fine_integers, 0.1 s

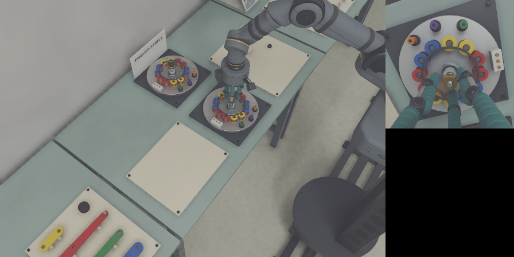R 594 168 931, 0 -1 -100, -44 90 -1, 35. Base. Camera 176 924 2035, 35 -42 -84, -79 -61 -2
59424,16777,93070,7167,-30546,98,3522,0,0,0

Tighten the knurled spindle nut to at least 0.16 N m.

59400,16750,93098,13702,-28148,77,3526,1,-3,-1
